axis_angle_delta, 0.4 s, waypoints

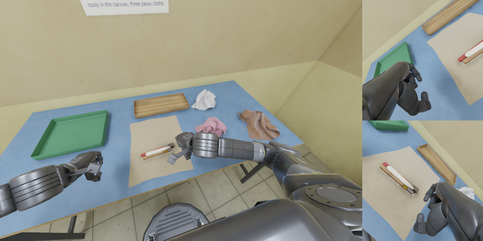R 334 -111 90, 1 0 -100, 98 21 1, 19, tips 17 23 106, 17 70 107, 7 43 74, -10 40 66, -21 39 59. L 337 226 107, 1 -8 -100, -100 -1 -1, 15, tips 17 -26 107, 17 -69 108, 6 -43 74, -10 -40 66, -21 -40 60. Base. Camera 67 -25 601, 65 -19 -74, -27 -96 0

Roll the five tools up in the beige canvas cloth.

right position: 1.1 0.3 -0.4; rotation: -0.27 0.74 -0.62 0.6; gripper: 2.0; thumb: 0.0 0.0 0.1; index: 0.0 0.0 0.0; middle: 0.0 0.0 -0.1; ring: 0.0 0.0 0.0; little: 0.0 0.0 0.0
left position: 1.1 0.3 -0.6; rotation: -0.23 0.97 0.00 0.7; gripper: 1.6; thumb: 0.0 0.0 0.0; index: 0.0 0.0 0.0; middle: 0.0 0.0 0.0; ring: 0.0 0.0 -0.1; little: -0.1 0.0 0.0
base: 0.3 0.1 0.0
